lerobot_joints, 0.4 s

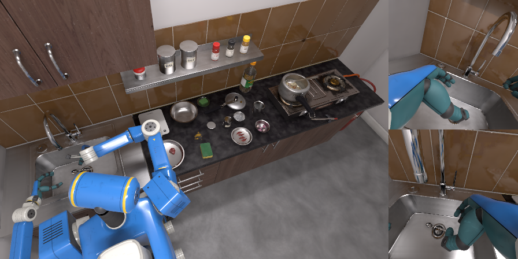R joints 88 31 -76 108 -127 76 -47, 522 146 941, 2 55 -84, 93 -31 -18, 20, tips 17 22 106, 17 72 108, 6 43 74. L joints -22 54 16 128 73 -35 58, 476 304 909, 37 -81 -45, -91 -42 0, 73, tips 15 -3 124, 21 -90 126, 4 -91 125. Torso joints 524. Base. Camera -228 -173 2105, 48 -25 -84, -42 -91 3
{"right_j1.pos": 88.1, "right_j2.pos": 30.5, "right_j3.pos": -75.7, "right_j4.pos": 108.0, "right_j5.pos": -127.2, "right_j6.pos": 75.5, "right_j7.pos": -47.3, "right_grip.pos": 21, "right_thumb_x.pos": 17.0, "right_thumb_y.pos": 22.3, "right_thumb_z.pos": 106.2, "right_index_x.pos": 16.6, "right_index_y.pos": 71.8, "right_index_z.pos": 107.5, "right_middle_x.pos": 6.4, "right_middle_y.pos": 43.5, "right_middle_z.pos": 74.3, "left_j1.pos": -22.3, "left_j2.pos": 53.7, "left_j3.pos": 16.0, "left_j4.pos": 128.2, "left_j5.pos": 73.0, "left_j6.pos": -35.1, "left_j7.pos": 57.9, "left_grip.pos": 76, "left_thumb_x.pos": 15.0, "left_thumb_y.pos": -2.7, "left_thumb_z.pos": 124.3, "left_index_x.pos": 20.7, "left_index_y.pos": -90.4, "left_index_z.pos": 125.6, "left_middle_x.pos": 4.3, "left_middle_y.pos": -90.6, "left_middle_z.pos": 125.3, "t1.pos": 524.5, "forward.pos": 0.0, "left.pos": 0.0, "turn_left.pos": 0.0}

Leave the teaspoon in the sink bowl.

{"done": true}
